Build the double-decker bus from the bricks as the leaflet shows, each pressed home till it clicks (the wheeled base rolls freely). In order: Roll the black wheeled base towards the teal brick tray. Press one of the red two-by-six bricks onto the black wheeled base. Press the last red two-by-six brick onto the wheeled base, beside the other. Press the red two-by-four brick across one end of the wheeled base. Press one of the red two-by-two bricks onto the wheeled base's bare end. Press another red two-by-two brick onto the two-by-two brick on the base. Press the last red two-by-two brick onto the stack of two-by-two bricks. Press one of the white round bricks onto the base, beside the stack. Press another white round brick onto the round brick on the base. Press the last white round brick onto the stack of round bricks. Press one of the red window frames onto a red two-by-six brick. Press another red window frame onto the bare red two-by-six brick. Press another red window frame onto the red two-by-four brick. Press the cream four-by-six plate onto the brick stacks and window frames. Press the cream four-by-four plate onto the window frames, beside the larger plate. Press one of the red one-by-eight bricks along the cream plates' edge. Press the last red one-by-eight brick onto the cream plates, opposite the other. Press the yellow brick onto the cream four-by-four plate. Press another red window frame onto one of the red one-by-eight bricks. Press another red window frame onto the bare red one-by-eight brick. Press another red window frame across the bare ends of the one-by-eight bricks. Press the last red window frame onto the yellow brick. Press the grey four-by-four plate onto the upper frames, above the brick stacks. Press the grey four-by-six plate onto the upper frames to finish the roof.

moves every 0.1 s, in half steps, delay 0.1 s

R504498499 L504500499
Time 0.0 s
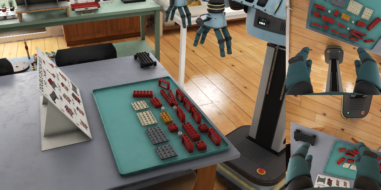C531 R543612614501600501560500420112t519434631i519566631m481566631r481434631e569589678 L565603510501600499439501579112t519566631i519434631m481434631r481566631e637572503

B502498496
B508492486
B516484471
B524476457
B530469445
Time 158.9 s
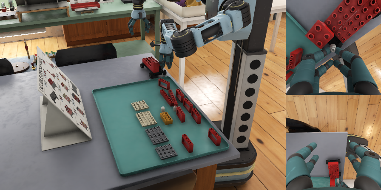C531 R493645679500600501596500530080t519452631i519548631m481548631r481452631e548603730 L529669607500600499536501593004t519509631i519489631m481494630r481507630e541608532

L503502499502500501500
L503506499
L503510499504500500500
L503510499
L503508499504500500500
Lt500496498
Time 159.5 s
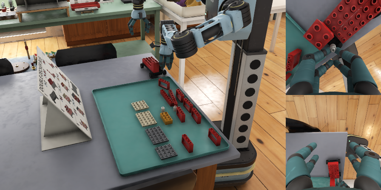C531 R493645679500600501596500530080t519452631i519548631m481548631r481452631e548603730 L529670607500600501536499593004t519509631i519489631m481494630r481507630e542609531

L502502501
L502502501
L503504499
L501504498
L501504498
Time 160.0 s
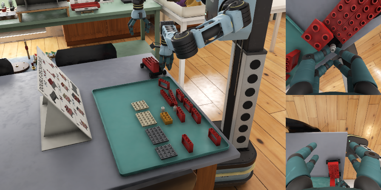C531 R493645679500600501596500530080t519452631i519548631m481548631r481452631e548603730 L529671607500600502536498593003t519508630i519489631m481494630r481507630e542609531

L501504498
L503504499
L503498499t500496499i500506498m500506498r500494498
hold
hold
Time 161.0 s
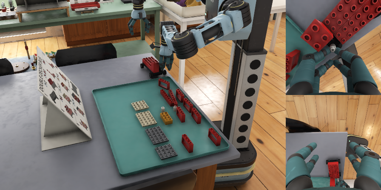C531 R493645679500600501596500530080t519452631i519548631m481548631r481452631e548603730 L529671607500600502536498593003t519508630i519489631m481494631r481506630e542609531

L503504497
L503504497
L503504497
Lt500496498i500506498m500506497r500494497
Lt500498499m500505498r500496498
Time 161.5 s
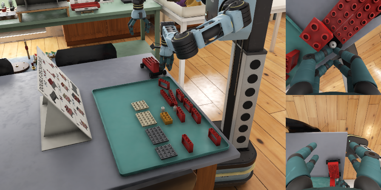C531 R493645679500600501596500530080t519452631i519548631m481548631r481452631e548603730 L530672607500600502536498593000t519506630i519492630m481494631r481506630e542610531

Lt500498500i500504499m500506498r500494498
Lt500497499i500505498m500507497r500493497
hold
Li500505498m500508497r500492497
hold
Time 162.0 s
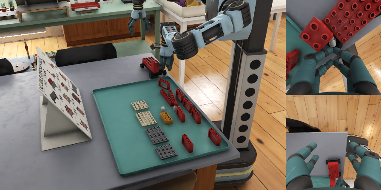C531 R493645679500600501596500530080t519452631i519548631m481548631r481452631e548603730 L530672607500600502536498593000t519505630i519493630m481494631r481506631e542610531

Lt500497499
Li500506498
L503496499t500496498i500507497m500510495r500490495
L503492499t500495498i500509497m500511495r500489495
L503484499t500494497i500510496m500512494r500488494
L503478499
L502474501m500512494
L502470501
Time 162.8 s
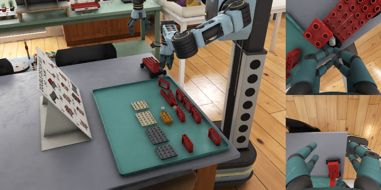C531 R493645679500600501596500530080t519452631i519548631m481548631r481452631e548603730 L530670607500600502536498593000t519505630i519494630m481494631r481506630e542609531

L502470501
L503470499
L502470496
L502470496
L502470496500494500500
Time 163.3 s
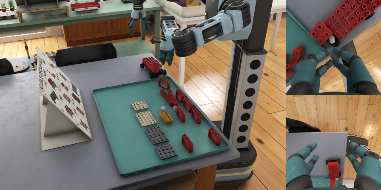C531 R493645679500600501596500530080t519452631i519548631m481548631r481452631e548603730 L530664607500600502536498593000t519505630i519494630m481494631r481506630e541607530

L501472498500486500500
L500472500500474500500
L500472500500464500500
L501470498500456500500
L501470498498452499500
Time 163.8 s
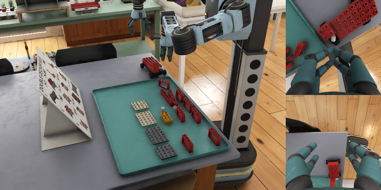C531 R493645679500600501596500530080t519452631i519548631m481548631r481452631e548603730 L530658607500600502522498598000t519505630i519494630m481494631r481506630e541605530

L500470500498450499500
L497472503498450499500
L492476507500452500500t500499500i500504498m500506497r500494497
L488480512500452500500t500518503i500484502m500485502r500515502
L484486515500452500500t500533503i500464502m500465502r500535502
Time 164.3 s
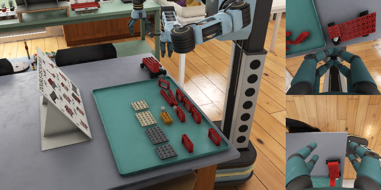C531 R493645679500600501596500530080t519452631i519548631m481548631r481452631e548603730 L529653608500600501488499599000t519506630i519493630m481494631r481506631e540603531

L482492516500450500500t500537501i500459501m500459500r500538501
L481494518500450500500t500529499m500467499r500533499
L481498518500450500500t500516498m500482498
L479498517500450500500
L481498518500452500500
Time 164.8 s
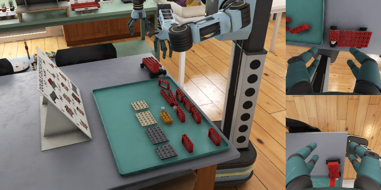C531 R493645679500600501596500530080t519452631i519548631m481548631r481452631e548603730 L525651612500600501455499589078t519548632i519453631m481453632r481547632e538603536

L479498517500452500500
L481498518500452500500
L481498518500450500500
L480498520499450502500
L480500520499450502500
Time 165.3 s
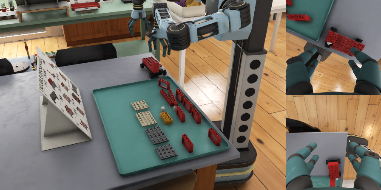C531 R493645679500600501596500530080t519452631i519548631m481548631r481452631e548603730 L520651616500600500427500568081t519549631i519452631m481452631r481549631e537604540

L481500518500450500500
L482500516500452500500
L482500516500452500500
L482502516500452500500
L482504516502450501500
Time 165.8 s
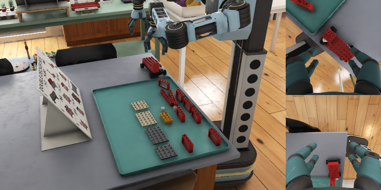C531 R493645679500600501596500530080t519452631i519548631m481548631r481452631e548603730 L516651620501600500408501540081t519549631i519452631m481451631r481549631e536604546

L483510514502450501500
L483516512502450501500
L488520508500452500500
L493524506500452500500
L498526504500452500500
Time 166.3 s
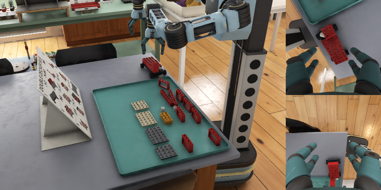C531 R493645679500600501596500530080t519452631i519548631m481548631r481452631e548603730 L512654623501600500400501506081t519549631i519452631m481451631r481549631e535606549

L502528501500450500500
L503528499500450500500
L503528497502450501500
L501526498502458501500
L501522498500470500500
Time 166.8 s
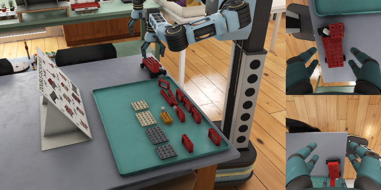C531 R493645679500600501596500530080t519452631i519548631m481548631r481452631e548603730 L511660624501600500404501472081t519549631i519452631m481451631r481549631e536609551

L501518498500482500500
L503514499
hold
hold
hold
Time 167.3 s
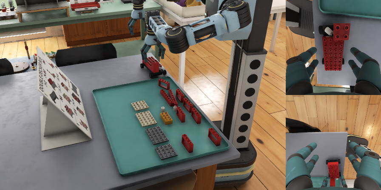C531 R493645679500600501596500530080t519452631i519548631m481548631r481452631e548603730 L511663624501600501408501461081t519549631i519452631m481451631r481549631e537611551

L501500498
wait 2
L503514497
L503528497
L503542497
L502544496
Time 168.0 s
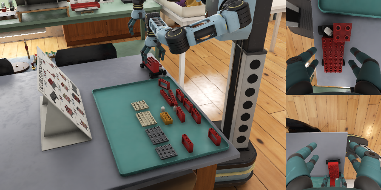C531 R493645679500600501596500530080t519452631i519548631m481548631r481452631e548603730 L511666623501600501408501461081t519549631i519452631m481451631r481549631e537612550

L501540498
L503532499
L503520499
hold
hold
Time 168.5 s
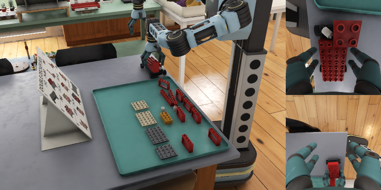C531 R493645679500600501596500530080t519452631i519548631m481548631r481452631e548603730 L511673623501600501408501461081t519549631i519452631m481451631r481549631e538615551

Lt500494500i500506500m500505500r500494500
Lt500488500i500512500m500511500r500488500
Lt500488500i500512500m500511500
Lt500488500i500512500m500511500r500488500
Lt500499500i500501500m500501500r500499500
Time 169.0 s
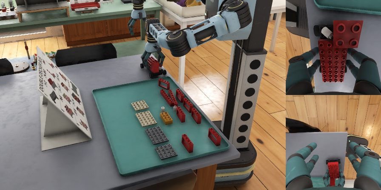C531 R493645679500600501596500530080t519452631i519548631m481548631r481452631e548603730 L511673623501600501408501461061t519538631i519461631m481460631r481539631e538615551

Lt500494499i500511499m500509499r500491499
Lt500486498i500524496m500522496r500478496
Lt500478495i500536490m500534491r500467491
Li500534491
Lm500532492
Lr500469492
Li500534491
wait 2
L503488499
L503476497
L500458496
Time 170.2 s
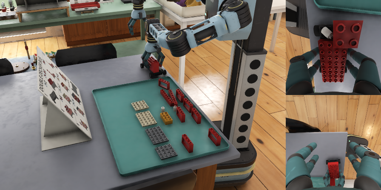C531 R493645679500600501596500530080t519452631i519548631m481548631r481452631e548603730 L511673623501600501408501461057t519536631i519463631m481463631r481536631e538615551

L495448491500502500500
L482450485
L469460477
L456474471500502500500
L451486467
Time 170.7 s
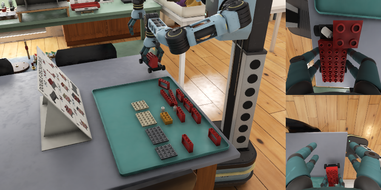C531 R493645679500600501596500530080t519452631i519548631m481548631r481452631e548603730 L509665622501600501407501462057t519536631i519463631m481463631r481536631e537611549

L448494465500504500500
L446496465
L446498465
L448498464499502502500
L448498464499502502500
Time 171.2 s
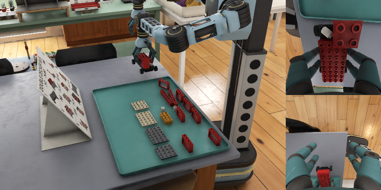C531 R493645679500600501596500530080t519452631i519548631m481548631r481452631e548603730 L498663615502600501407502464057t519536631i519463631m481463631r481536631e536609548

L448498464
L450498460500502500500
L455498453
L467502448501504503500
L480504443
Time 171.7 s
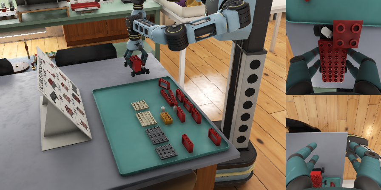C531 R493645679500600501596500530080t519452631i519548631m481548631r481452631e548603730 L487663608502600500406502465057t519536631i519463631m481463631r481536631e536607548

L494508440
L506508437500502500500
L514510436
L515510437498502499500
L515510437
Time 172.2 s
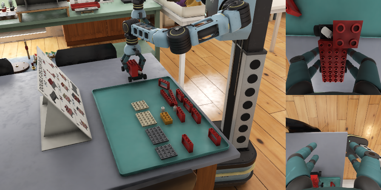C531 R493645679500600501596500530080t519452631i519548631m481548631r481452631e548603730 L485665596501600501406501467057t519536631i519463631m481463631r481536631e538608539

L515510437500504500500
L515508443
L516508450
L512504464
L508502473
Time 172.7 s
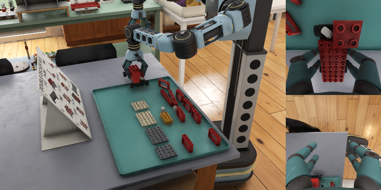C531 R493645679500600501596500529080t519452631i519548631m481548631r481452631e548603730 L488667584501600501405501469057t519536631i519463631m481463631r481536631e543608529

L506502483504500506500
L507502490509502513500
L507500494513502519500
L507494494514500522500
L509490495516500523500
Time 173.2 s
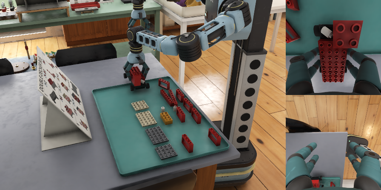C531 R493645679500600501596500530080t519452631i519548631m481548631r481452631e548603730 L489668580496600504405497470057t519536631i519463631m481463631r481536631e546609523

L509490495516500523500
L511490496516500523500
L509488495515500524500
L510484493515500524500
L511482494516500523500
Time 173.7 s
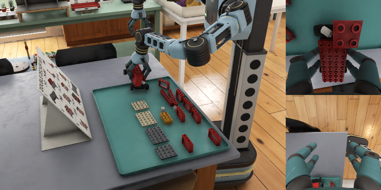C531 R493645679500600501596500530080t519452631i519548631m481548631r481452631e548603730 L490667580479597515406485468057t519536631i519463631m481463631r481536631e553610515

L512482492516500523500
L512486492516500523500
L512486492516500523500
L512488492516500523500
L512488492516500523500
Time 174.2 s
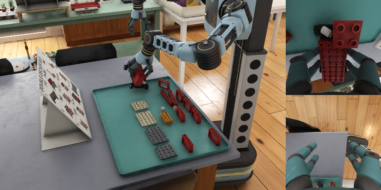C531 R493645679500600501596500530080t519452631i519548631m481548631r481452631e548603730 L491663579464590525410473466057t519536631i519463631m481463631r481536631e562610507

L512488492516500523500
L513488491515500524500
L515488491515502524500
L515490491515502524500
L515492491516500523500
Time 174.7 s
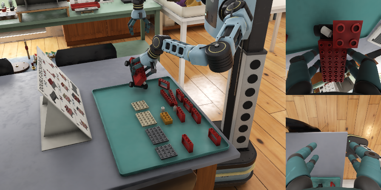C531 R493645679500600501596500530080t519452631i519548631m481548631r481452631e548603730 L493661577450580534415463463057t519536631i519463631m481463631r481536631e572610501

hold
L508498497507500510500
hold
hold
hold
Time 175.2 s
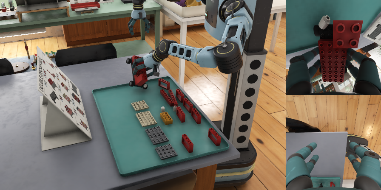C531 R493645679500600501596500530080t519452631i519548631m481548631r481452631e548603730 L495660576442571540419457460057t519536631i519463631m481463631r481536631e578609498

hold
hold
hold
L504498502
hold
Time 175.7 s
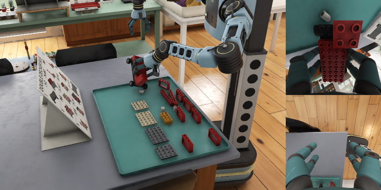C531 R493645679500600501596500530080t519452631i519548631m481548631r481452631e548603730 L495660576442571540419457460057t519536631i519463631m481463631r481536631e578609498

hold
hold
L503486503
L501474507499500497500
L493466525493500490500
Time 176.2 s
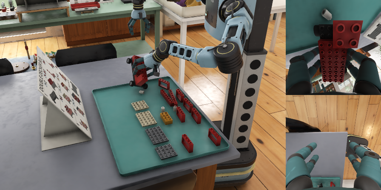C531 R493645679500600501596500530080t519452631i519548631m481548631r481452631e548603730 L495660577442571540419457460057t519536631i519463631m481463631r481536631e578609498

L484468545488500479500
L476478564482500472500
L473488574477500468500
L474498578476500465500
L475500579476500465500
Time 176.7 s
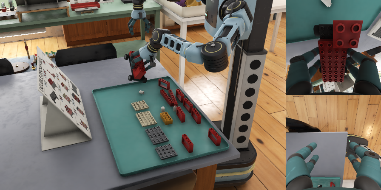C531 R493645679500600501596500530080t519452631i519548631m481548631r481452631e548603730 L492655585453582533414465463057t519536631i519463631m481463631r481536631e565611506

L475502579478500466500
L477502580477500468500
L489504578477500468500
L504504574477500468500
L526506564477500468500
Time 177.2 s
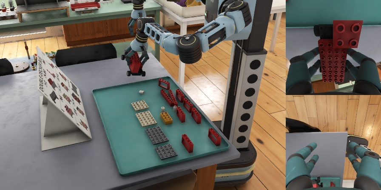C531 R493645679500600501596500530080t519452631i519548631m481548631r481452631e548603730 L487657601475595519407482468056t519536630i519463631m481463631r481536631e545611527

L544508557477500468500
L558508551479500469500
L563508546480500471500
L566510543487500481500
L565516540
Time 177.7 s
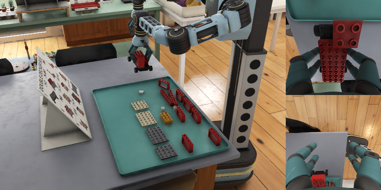C531 R493645679500600501596500530080t519452631i519548631m481548631r481452631e548603730 L495659613497600504405498469056t519536630i519463631m481463631r481536631e537609545

L561530534
L551544528
L535552516
L519554506
L506544501
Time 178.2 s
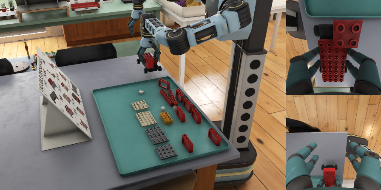C531 R493645679500600501596500530080t519452631i519548631m481548631r481452631e548603730 L506666620501600501405501469056t519536630i519463631m481463631r481536631e538613549

L503532499
hold
hold
hold
hold
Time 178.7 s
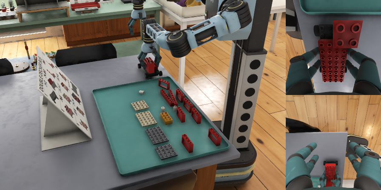C531 R493645679500600501596500530080t519452631i519548631m481548631r481452631e548603730 L507672620501600501405502469056t519536630i519463631m481463631r481536631e538615549

hold
L503500499
hold
L503502499
L503502499
L503502499
L503502499
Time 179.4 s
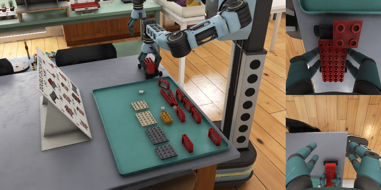C531 R493645679500600501596500530080t519452631i519548631m481548631r481452631e548603730 L507673620501600501405501469056t519536630i519463631m481463631r481536631e539616549

L503502499
L503504499
L503498499
hold
hold
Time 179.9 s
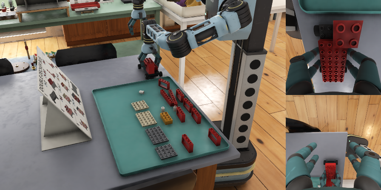C531 R493645679500600501596500530080t519452631i519548631m481548631r481452631e548603730 L507673620501600501405502469056t519536630i519463631m481463631r481536631e539616549

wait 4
Lt500490499i500518497m500517498r500484498
Lt500501500i500501500m500501500r500501500
Lt500502500i500498500m500498500r500502500
Lt500504500i500496500m500496500r500504500
L501500498t500510500i500490500m500490500r500510500
